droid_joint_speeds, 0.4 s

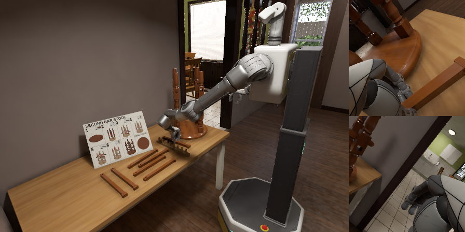R joints -29 71 -20 113 -38 -22 103, 424 -481 802, 34 -1 -94, 94 -3 34, 44, tips 14 21 134, 25 81 136, 6 81 135, -11 82 131. L joints 45 19 -51 47 90 -59 -82, 643 115 618, 0 0 -100, 7 100 0, 14, tips 16 -35 134, 24 -66 135, 6 -66 135, -11 -65 131. Torso joints 742. Base. Camera -198 1210 1411, 56 -73 -39, -80 -60 -4

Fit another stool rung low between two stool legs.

[0.00, 0.00, 0.00, 0.00, 0.00, 0.00, 0.00, 0.57, 0.000, 0.000, 0.000, 0.000, 0.000, 0.000, 0.000, 0.000, 0.000, 0.000, 0.000, 0.000, -0.09, 0.26, -0.03, 0.64, -0.13, -0.03, 0.46, 0.99, -0.003, 0.001, 0.000, 0.000, 0.000, 0.000, 0.000, 0.000, 0.000, 0.000, 0.000, 0.000, 0.000, 0.000, 0.000, 0.000]
